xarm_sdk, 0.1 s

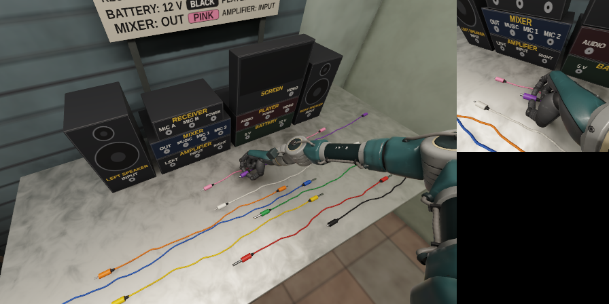R 563 -88 45, -25 46 -85, 87 49 1, 2, tips 18 34 106, 19 57 108, 6 45 63, -10 41 57, -22 42 52. Base. Camera 133 -8 650, 67 -3 -74, -5 -100 0
arm.set_servo_cartesian([563.0, -88.1, 45.3, 179.5, -31.9, 119.7])
arm.set_gripper_position(14)
arm.move_thumb(17.8, 34.0, 106.3)
arm.move_index(18.8, 56.6, 108.1)
arm.move_middle(6.2, 44.7, 62.9)
arm.move_ring(-9.6, 41.4, 56.8)
arm.move_little(-21.8, 41.5, 51.6)
base.move(0.0, 0.0, 0.0)

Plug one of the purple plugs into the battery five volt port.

arm.set_servo_cartesian([563.8, -89.1, 82.7, 180.4, -31.9, 119.2])
arm.set_gripper_position(0)
arm.move_thumb(19.5, 48.3, 98.0)
arm.move_index(21.4, 42.2, 98.9)
arm.move_middle(6.2, 44.8, 62.5)
arm.move_ring(-10.6, 42.4, 55.8)
arm.move_little(-21.8, 41.5, 50.6)
base.move(-0.1, -0.1, 0.0)
